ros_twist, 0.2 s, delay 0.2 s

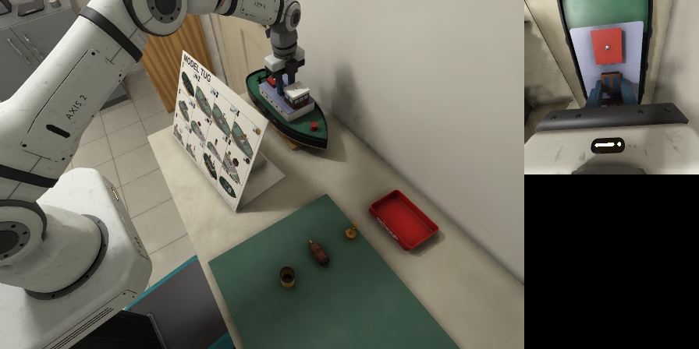R 747 160 138, -1 0 -100, 99 -11 -1, 31. Base. Camera 307 -386 675, 28 50 -82, 79 -60 -10

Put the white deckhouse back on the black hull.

twist: {linear: {x: -0.003, y: -0.001, z: -0.015}, angular: {x: 0.00, y: 0.00, z: 0.00}}
gripper: {position: 0.020}
cmd_vel: {linear: {x: 0.000, y: 0.000}, angular: {z: 0.00}}
